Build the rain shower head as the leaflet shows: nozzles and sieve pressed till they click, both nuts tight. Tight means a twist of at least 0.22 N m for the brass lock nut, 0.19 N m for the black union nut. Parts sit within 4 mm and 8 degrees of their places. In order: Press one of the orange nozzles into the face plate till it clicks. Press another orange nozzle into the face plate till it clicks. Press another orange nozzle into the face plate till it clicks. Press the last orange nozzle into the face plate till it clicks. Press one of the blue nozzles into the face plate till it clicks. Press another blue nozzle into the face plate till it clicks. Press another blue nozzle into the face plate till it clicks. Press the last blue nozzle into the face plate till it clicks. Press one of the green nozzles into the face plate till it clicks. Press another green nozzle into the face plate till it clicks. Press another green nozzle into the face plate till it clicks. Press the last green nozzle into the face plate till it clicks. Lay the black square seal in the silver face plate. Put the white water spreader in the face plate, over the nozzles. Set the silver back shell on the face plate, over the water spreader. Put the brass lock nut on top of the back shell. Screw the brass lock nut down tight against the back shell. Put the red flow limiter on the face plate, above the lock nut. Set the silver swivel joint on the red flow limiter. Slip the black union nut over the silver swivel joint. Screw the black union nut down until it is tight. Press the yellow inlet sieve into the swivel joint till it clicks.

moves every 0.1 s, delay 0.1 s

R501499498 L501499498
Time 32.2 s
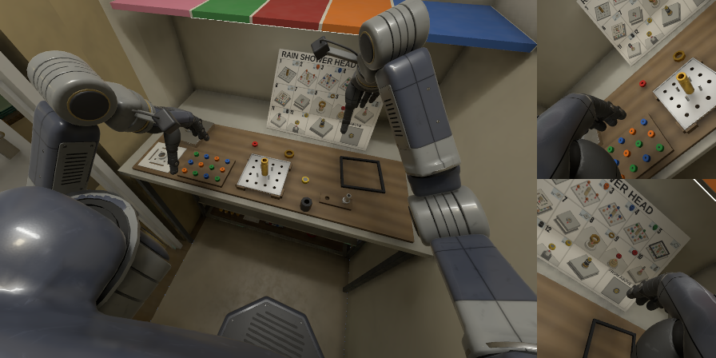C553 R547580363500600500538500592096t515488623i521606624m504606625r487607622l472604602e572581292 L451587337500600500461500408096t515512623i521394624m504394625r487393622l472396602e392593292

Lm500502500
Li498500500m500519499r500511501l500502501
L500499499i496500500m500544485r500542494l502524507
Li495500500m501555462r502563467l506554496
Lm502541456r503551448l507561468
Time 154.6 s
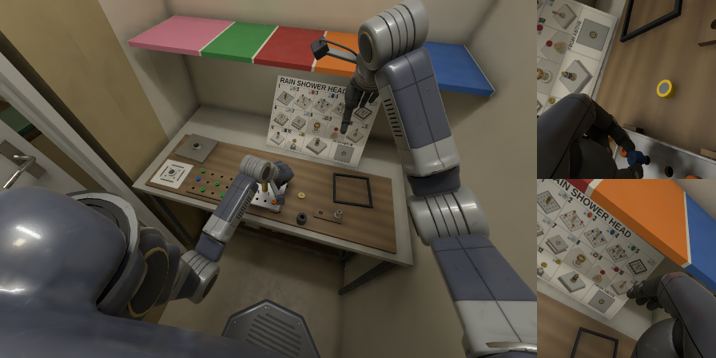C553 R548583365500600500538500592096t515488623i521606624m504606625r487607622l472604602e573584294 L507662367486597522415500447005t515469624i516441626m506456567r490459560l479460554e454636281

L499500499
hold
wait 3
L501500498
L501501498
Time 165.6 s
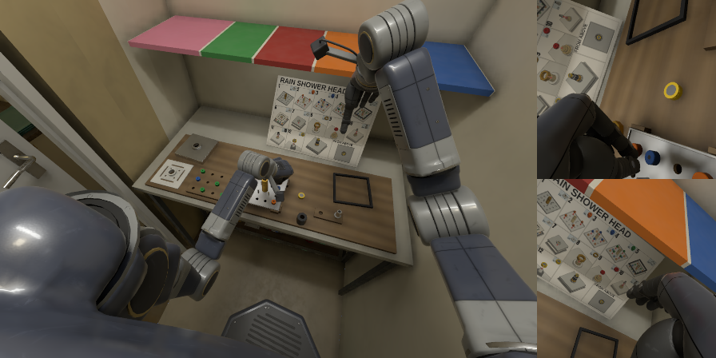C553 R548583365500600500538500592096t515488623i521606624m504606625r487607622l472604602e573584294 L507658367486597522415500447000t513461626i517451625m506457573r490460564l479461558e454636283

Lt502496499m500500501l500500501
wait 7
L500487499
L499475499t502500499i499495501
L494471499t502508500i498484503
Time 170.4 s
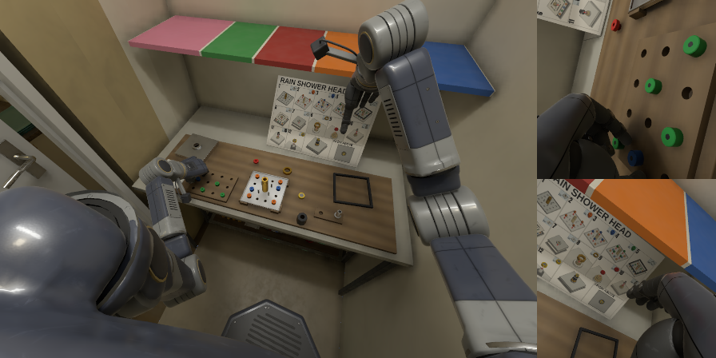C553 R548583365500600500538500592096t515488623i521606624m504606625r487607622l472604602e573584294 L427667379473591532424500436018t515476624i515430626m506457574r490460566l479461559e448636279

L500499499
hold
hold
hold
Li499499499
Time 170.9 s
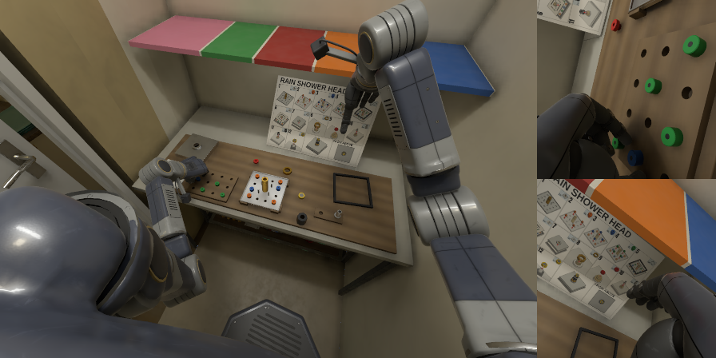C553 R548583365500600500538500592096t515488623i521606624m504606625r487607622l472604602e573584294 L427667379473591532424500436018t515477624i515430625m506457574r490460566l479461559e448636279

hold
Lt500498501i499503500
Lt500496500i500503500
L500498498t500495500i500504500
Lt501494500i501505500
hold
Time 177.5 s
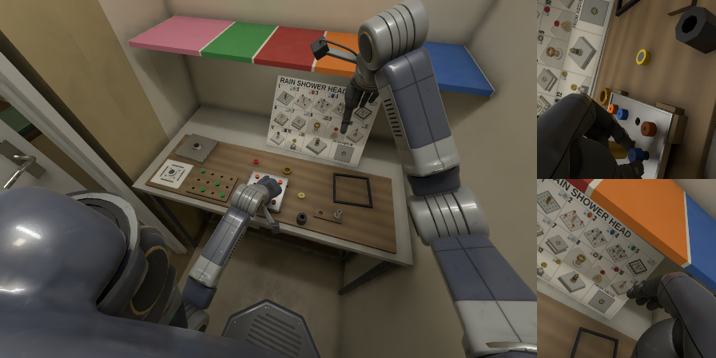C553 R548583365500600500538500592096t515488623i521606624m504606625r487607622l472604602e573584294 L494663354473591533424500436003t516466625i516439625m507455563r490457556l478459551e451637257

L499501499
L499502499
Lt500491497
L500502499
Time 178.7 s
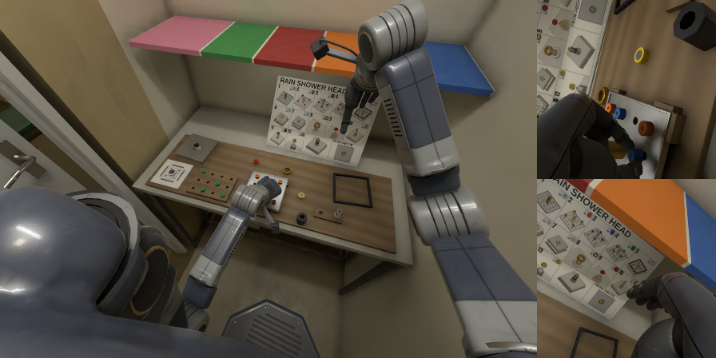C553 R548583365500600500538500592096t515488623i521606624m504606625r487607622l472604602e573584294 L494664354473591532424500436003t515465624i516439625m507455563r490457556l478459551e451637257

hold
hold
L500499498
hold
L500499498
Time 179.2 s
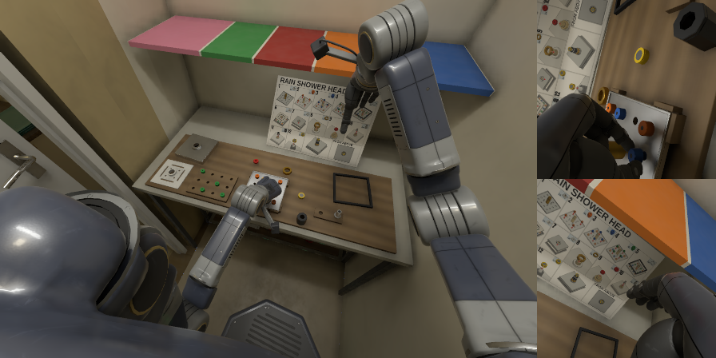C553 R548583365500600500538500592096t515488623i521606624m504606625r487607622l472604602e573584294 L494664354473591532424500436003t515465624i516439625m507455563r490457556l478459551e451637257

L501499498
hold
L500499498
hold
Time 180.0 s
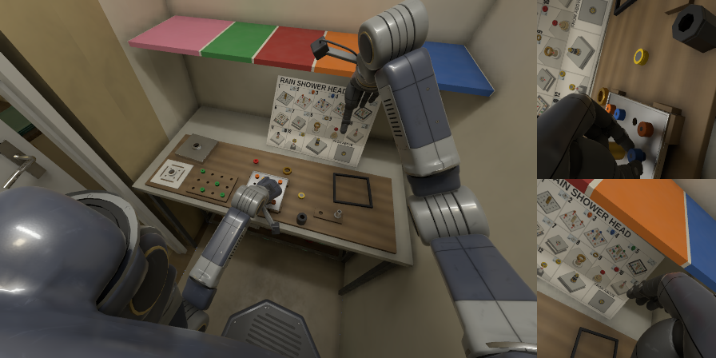C553 R548583365500600500538500592096t515488623i521606624m504606625r487607622l472604602e573584294 L495664354473591533424501436003t516465624i516440625m507455563r490457556l478459551e451637257

L499506498t503481493
L499506498
hold
L499505499
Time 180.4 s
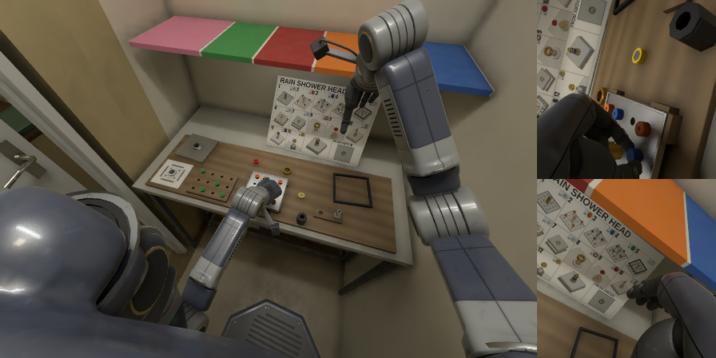C553 R548580362500600500539500592096t515488623i521606624m504606625r487607622l472604602e573581291 L495662351473590533423501436002t515465624i516440625m507455563r490457556l478459551e451634253

L499505498
L499505498
hold
L499504498
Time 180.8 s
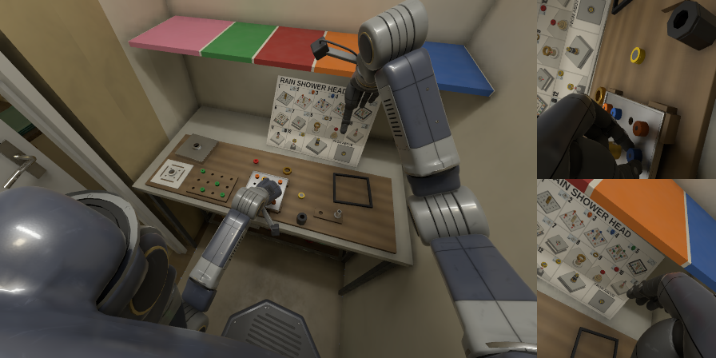C553 R548580362500600500539500592096t515488623i521606624m504606625r487607622l472604602e573581291 L495663351473591533423501436002t515465624i516440625m507455563r490457556l478459551e451634253

L499505498
hold
hold
L500501500t502491498i502510497
L500502500t500501500i500501500
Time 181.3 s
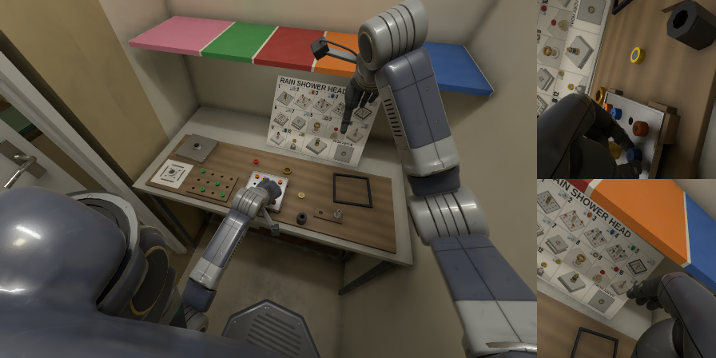C553 R548580362500600500539500592096t515488623i521606624m504606625r487607622l472604602e573581291 L495663351473590533423501436002t515464624i516440625m507455563r490457556l478459551e451634253

L500501499t500501500i500498500
L500499499t500502500i499497500
L500495499t500503500i500496500
L500491499t500503500i500496500
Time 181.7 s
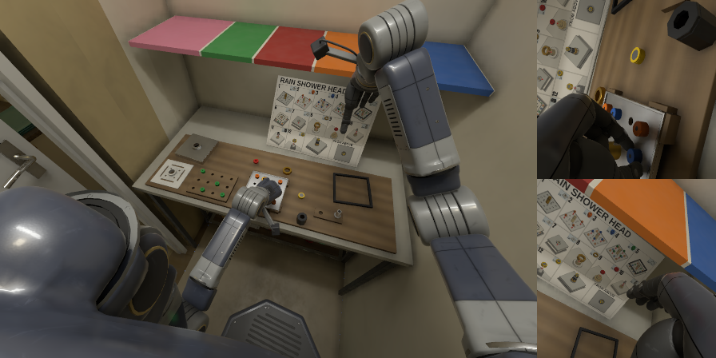C553 R548580362500600500539500592096t515488623i521606624m504606625r487607622l472604602e573581291 L495662351473591532423500436005t515467624i515437625m507455563r490457556l478459551e451634254

L499488499i500498500
L499489498t500503500m500501505r500502504l500500503
L500493499m500502507r500501503l500501503
Lr500502507l501502506
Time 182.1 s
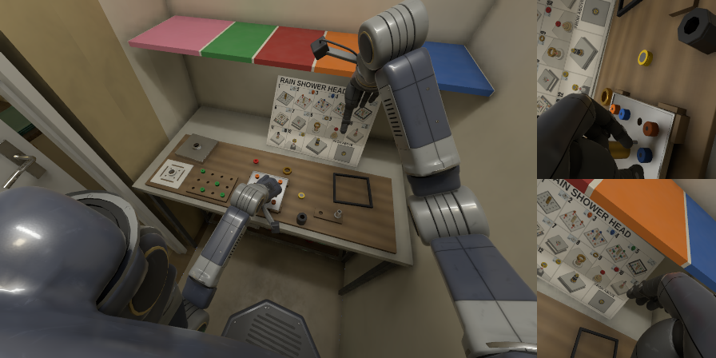C553 R548583365500600500538500592096t515488623i521606624m504606625r487607622l472604602e573584294 L494662354473591533424500436010t515470624i515434625m507456564r490457557l478459552e451637257

L500499499m500502504r500501504
Lm500500502r500500504l500500503
L499498499t501505500i500496500m500500502r500500502l500500502
L496494500500501500500m500500502r500500502l500500502
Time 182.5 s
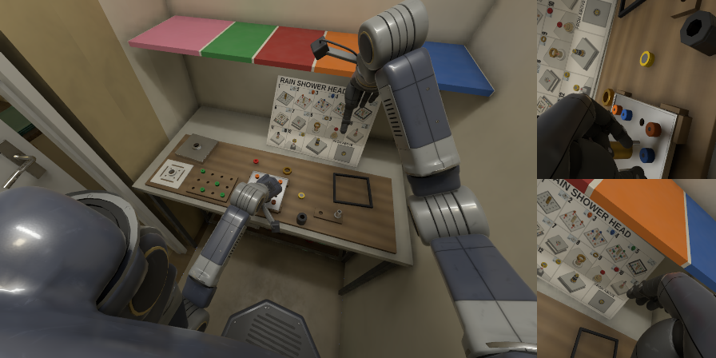C553 R548583365500600500538500592096t515488623i521606624m504606625r487607622l472604602e573584294 L494661354473591532424500436010t515472624i515434625m507458570r490459563l479461557e451637258

L490490501500502500500t500504500m499500502
L477492503499504500500r500500501
L466496505498506499500m500499501r500501501
L460500505498507499500m500499501
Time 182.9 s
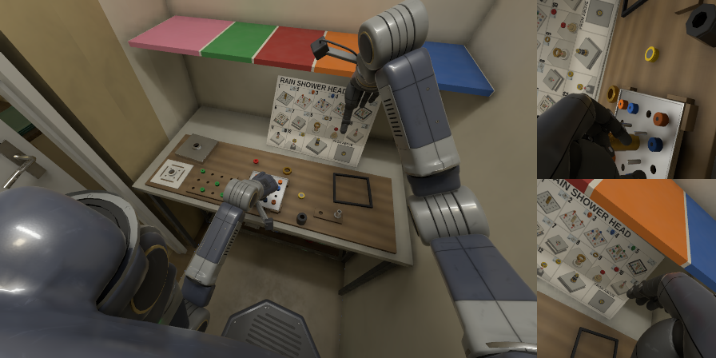C553 R548583365500600500538500592096t515488623i521606624m504606625r487607622l472604602e573584294 L489658355474591533421500438017t515476624i515430625m506458573r490459565l478461559e452637257

L459502505498508499500m500499501
L459502505498509499500m500499501
L459501505498510499500
L461501506497510499500
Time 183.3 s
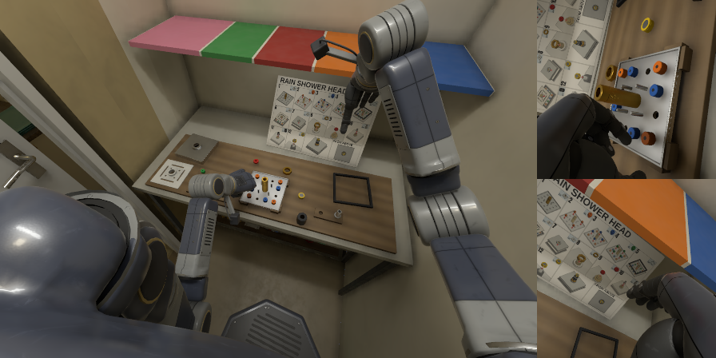C553 R548583365500600500538500592096t515488623i521606624m504606625r487607622l472604602e573584294 L472659357480592533414500448018t515477624i515430625m506457574r490460566l478461559e454637258

L464501505497510499500
L473505503498507499500
L484509501499504500500
L494507499
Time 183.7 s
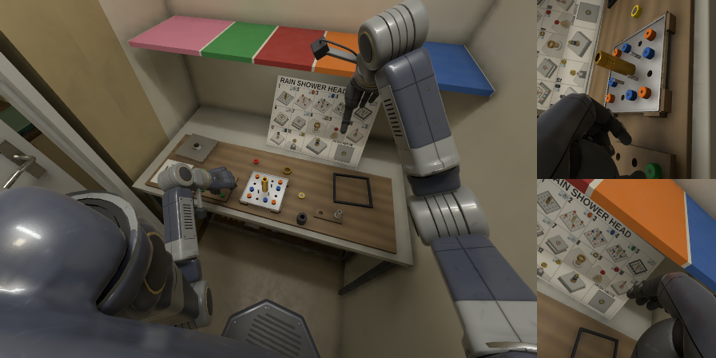C553 R548583365500600500538500592096t515488623i521606624m504606625r487607622l472604602e573584294 L457660360487594532408500461018t515477624i515430625m506457574r490460566l478461559e454638266

hold
hold
hold
hold
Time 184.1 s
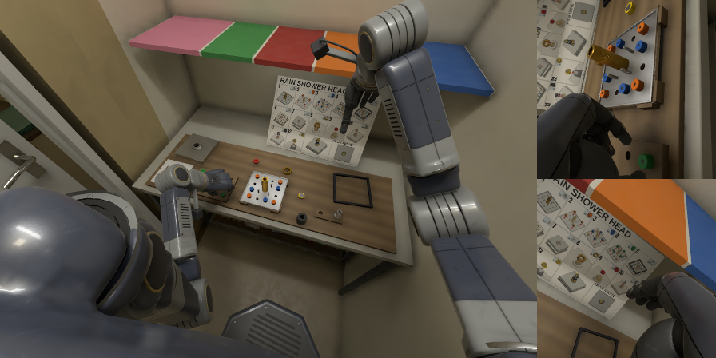C553 R548583365500600500538500592096t515488623i521606624m504606625r487607622l472604602e573584294 L455662360487594532408500462018t515477624i515430625m506457574r490460566l478461559e454638267

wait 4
L500500499
L498502500
L497503500
L497503500
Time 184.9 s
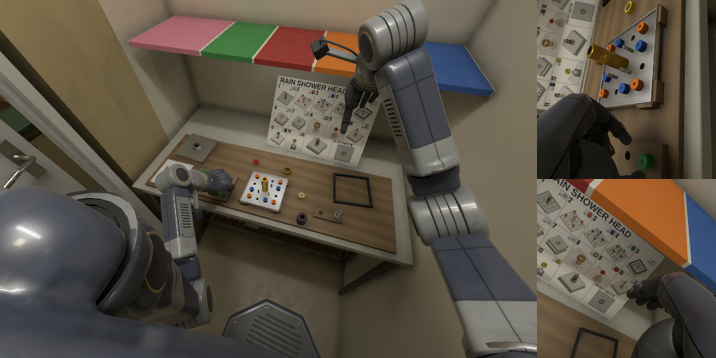C553 R548583365500600500538500592096t515488623i521606624m504606625r487607622l472604602e573584294 L455663360486594531408499462018t515477624i515430625m506457574r490460566l478461559e454638267

L498504499
L499505499
L500505499
L500504500
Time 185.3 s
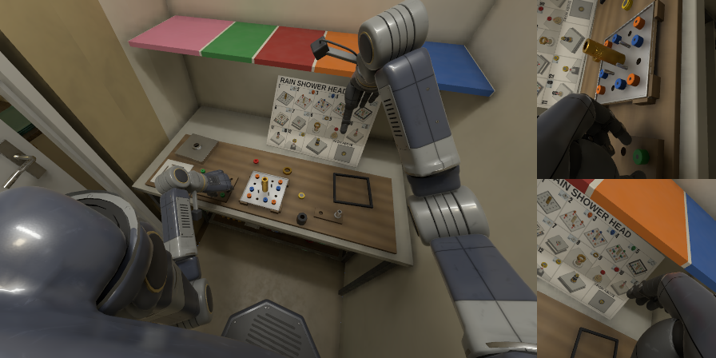C553 R548583365500600500538500592096t515488623i521606624m504606625r487607622l472604602e573584294 L454665360487594531408499462018t515477624i515430625m506457574r490460566l478461559e454638267

L500503500
L500502499
hold
L499500498
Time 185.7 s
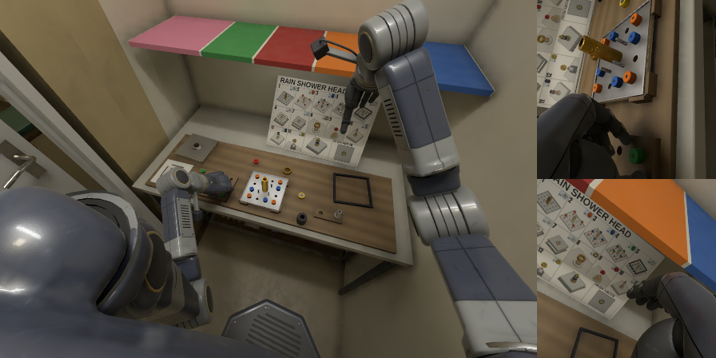C553 R548583365500600500538500592096t515488623i521606624m504606625r487607622l472604602e573584294 L454667361487594532408500462018t515477624i515430625m506457574r490460566l478461559e454638267

L499501498
hold
L500499499
hold
hold
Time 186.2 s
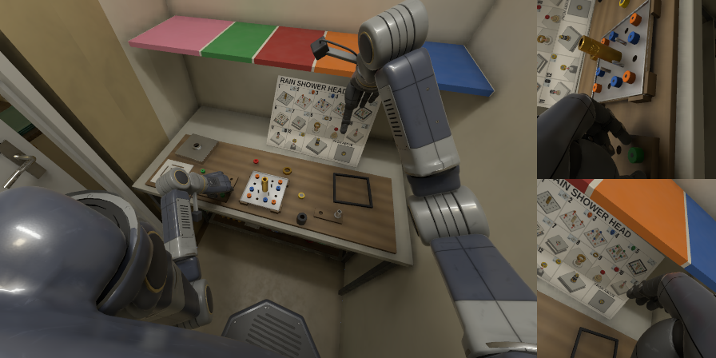C553 R548583365500600500538500592096t515488623i521606624m504606625r487607622l472604602e573584294 L453667360487594532408500462018t515477624i515430625m506457574r490460566l478461559e454638267

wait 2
Li499500500
Lt500495500i500505500
L501499498
L502498497i500506500
L502499498t500496500i500505500
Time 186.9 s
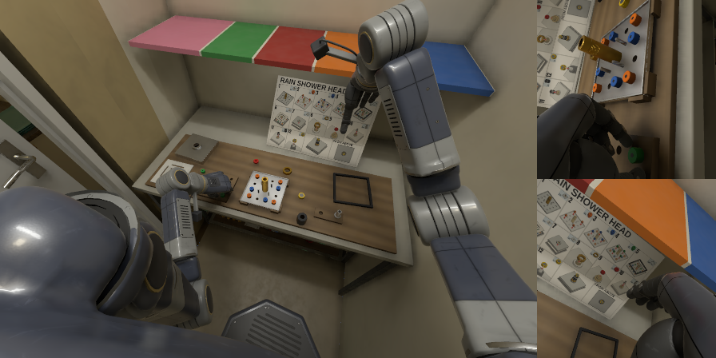C553 R548583365500600500538500592096t515488623i521606624m504606625r487607622l472604602e573584294 L454666360486594532408499462012t515473624i515434625m506457574r490460566l478461559e454638266

Lt500496500i500505500
Lt500496500i501506500
Lt500496500i501506500
Lt500498500i500501500
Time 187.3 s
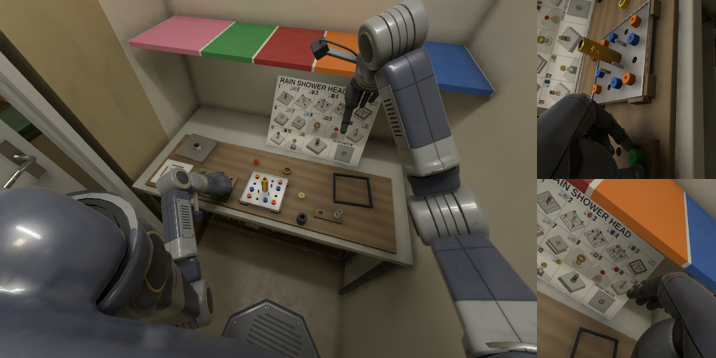C553 R548583365500600500538500592096t515488623i521606624m504606625r487607622l472604602e573584294 L454666360486594532408499462006t515469624i516439626m506457574r490460566l478461559e454638266

Lt500496499i500505498
Lt500492498i501509497m500500497r500499498l501500498
Lt501490497i502511497r500500497
Lt501489497i502511497m500500497l501500497
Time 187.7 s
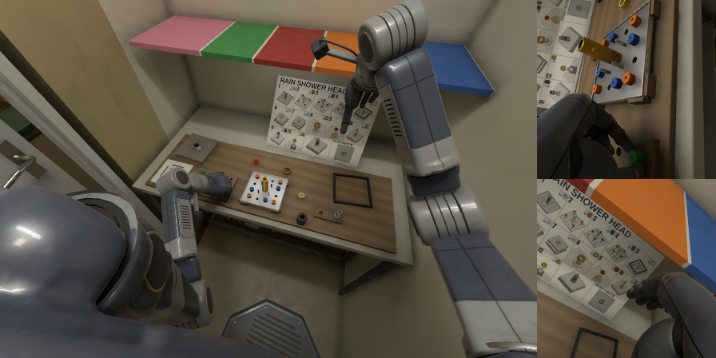C553 R548583365500600500538500592096t515488623i521606624m504606625r487607622l472604602e573584294 L454666360486594532408499462004t515468625i516441625m506456573r490459565l479461558e454638266

L500496498m500500497r500500497
L500494498m500500497r500500497l500500498
L500493498m500500497l500500498
L501490498m500500497r500499497l500500498
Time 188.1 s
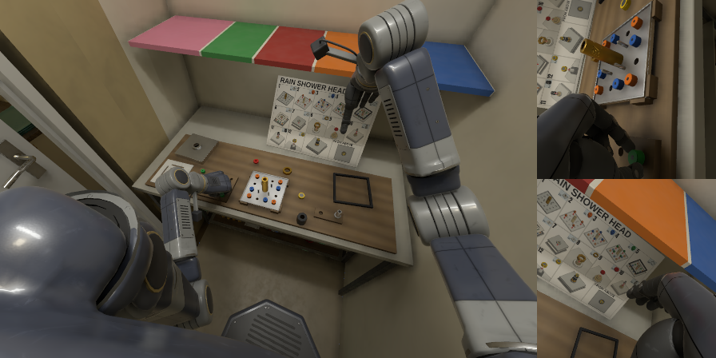C553 R548583365500600500538500592096t515488623i521606624m504606625r487607622l472604602e573584294 L454665360486594531408499462004t515468624i516441626m506456569r490460561l479461556e454638266

L502484499t501492498i501507498m500500497l500499498
L507479499t501495499i500504499m500500497
L520479499m500500499r500499499
L532481499m500500501r500499500
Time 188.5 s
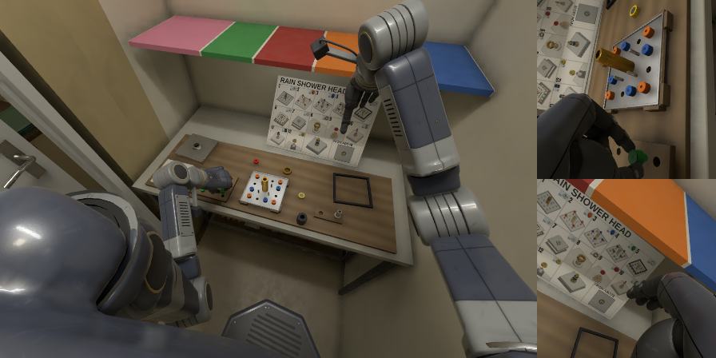C553 R548583365500600500538500592096t515488623i521606624m504606625r487607622l472604602e573584294 L455659360486594532408500462004t515468625i516441626m507456566r490459559l479460553e454638268

L536483499i501505498r500500501l500500501
L536483498
L536483498500501499500
L537485499
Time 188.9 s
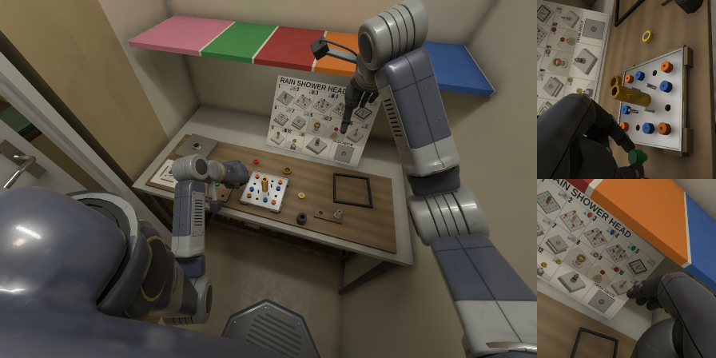C553 R548583365500600500538500592096t515488623i521606624m504606625r487607622l472604602e573584294 L472650359486594531408499462005t516468625i516440626m507456567r490459560l478460554e453638269

L538491498
L538496498
L537499498
L537501498
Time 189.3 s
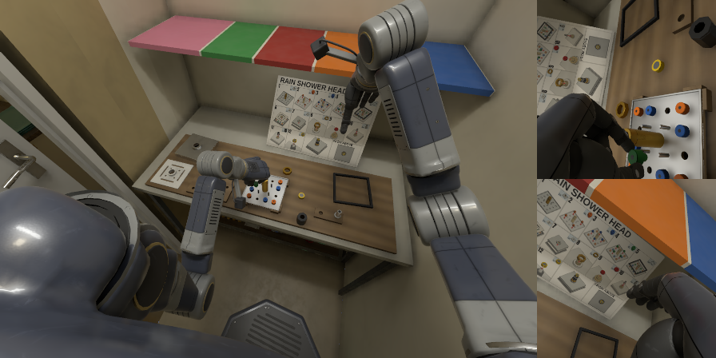C553 R548583365500600500538500592096t515488623i521606624m504606625r487607622l472604602e573584294 L489647359487594531407500463005t516468625i516440625m507456567r490459560l478460554e453637273

L536502499
L532505499
L520518499
L509530499501500499500
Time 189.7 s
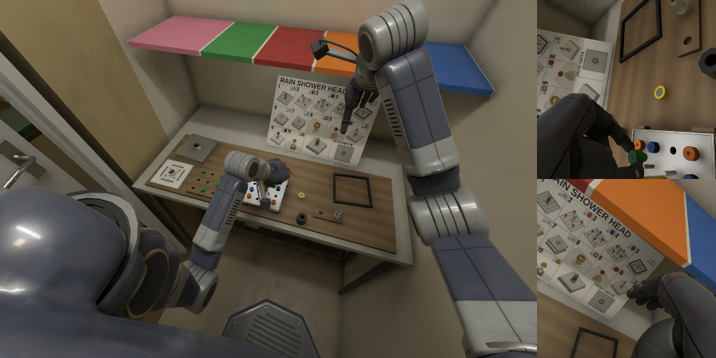C553 R548583365500600500538500592096t515488623i521606624m504606625r487607622l472604602e573584294 L503650359487594531407500463005t516468625i516440625m507456567r490459560l478460554e454637276

L503531498t500494498m500500501
L501524497
L500512498
L500503499t500495499
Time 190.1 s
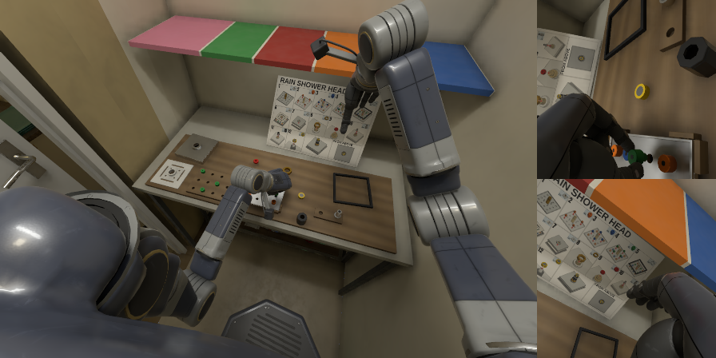C553 R548583365500600500538500592096t515488623i521606624m504606625r487607622l472604602e573584294 L505662359488594532407500463005t515468624i516440626m507456567r490459560l478460554e453637271

hold
hold
L499500499
L499501500
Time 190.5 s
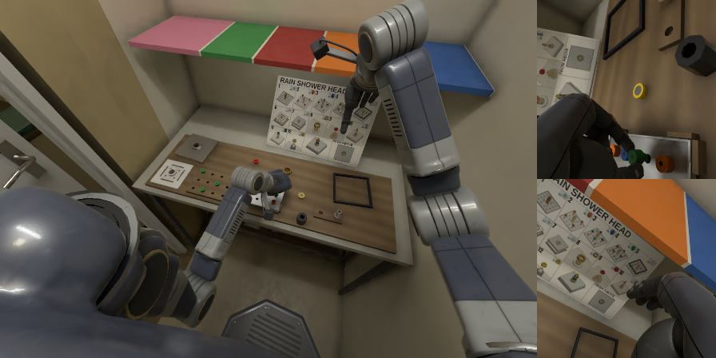C553 R548583365500600500538500592096t515488623i521606624m504606625r487607622l472604602e573584294 L505662359488594532407501463005t515468624i516440625m507456568r490459560l478460554e453637270

L499501500
L500501500
hold
L500500499
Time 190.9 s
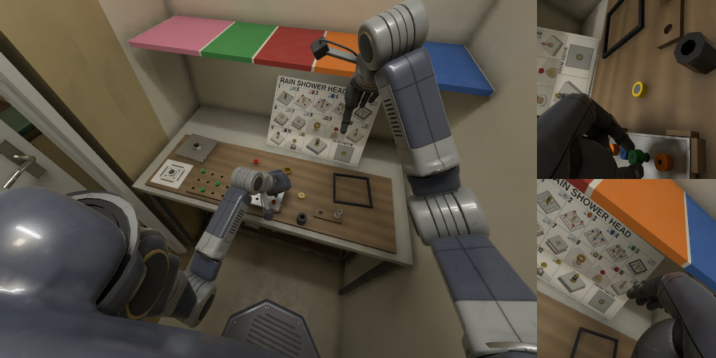C553 R548583365500600500538500592096t515488623i521606624m504606625r487607622l472604602e573584294 L504663359488594532407501463005t515468624i516440625m507456568r490459560l478460554e453637270

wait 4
L499500499
L499501498
L500501498
L500501499
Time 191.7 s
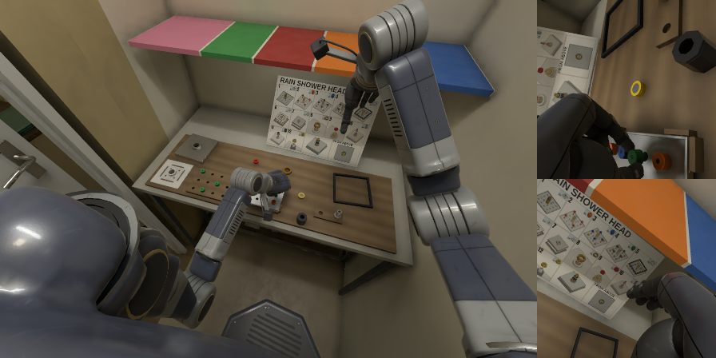C553 R548583365500600500538500592096t515488623i521606624m504606625r487607622l472604602e573584294 L504663359488594532407501463005t515468624i516440625m507456568r490459560l478460554e453637270

L500502499
L500502499
hold
L500502499t501494499
